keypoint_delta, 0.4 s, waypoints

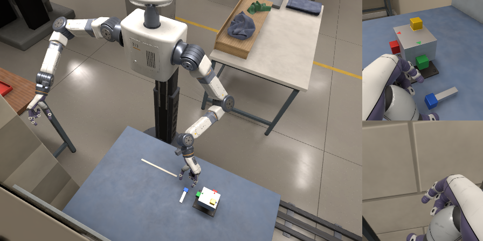R -675 1026 708, 36 74 -57, -77 -11 -63, 37, tips 14 11 124, 15 82 125, 6 43 74, -10 40 66, -21 39 60. L 105 1146 435, -31 81 -50, -84 1 54, 37, tips 15 -11 124, 15 -82 125, 6 -43 74, -10 -40 66, -22 -39 59. Base. Camera 1224, 5 81 58, 100 -6 0

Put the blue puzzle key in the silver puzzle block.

R500501500503500503496499497t500500500i500500500m500500499r500500500l500499499 L505513514504489475520489485t500501500m500500500r500500499l500500500 B500501500
